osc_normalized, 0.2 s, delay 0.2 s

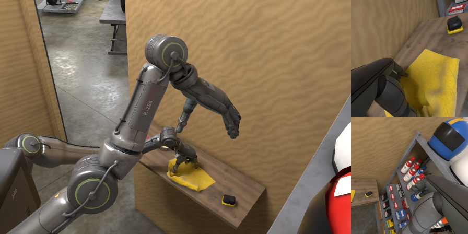R 709 15 631, 0 0 -100, 100 0 0, 114, tips 18 -13 147, 25 124 148, 5 125 149, -15 125 145, -33 123 122. L 760 437 22, -8 -2 -100, -96 -26 8, 74, tips 18 6 148, 17 -119 149, 7 -52 89, -12 -48 78, -25 -46 71. Camera 550 -547 1081, 11 80 -59, 99 -10 6

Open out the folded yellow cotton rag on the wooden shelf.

[0.001, -0.003, -0.001, 0.000, 0.000, 0.000, -1.00, 0.000, 0.000, 0.000, 0.000, 0.000, 0.000, 0.000, 0.000, 0.000, 0.000, 0.000, 0.000, 0.000, 0.000, 0.000, -0.181, -0.168, 0.004, -0.047, -0.005, 0.001, -0.04, 0.001, -0.014, 0.002, -0.004, 0.015, 0.002, 0.000, 0.000, -0.006, 0.000, 0.000, -0.013, 0.006, 0.006, -0.006]
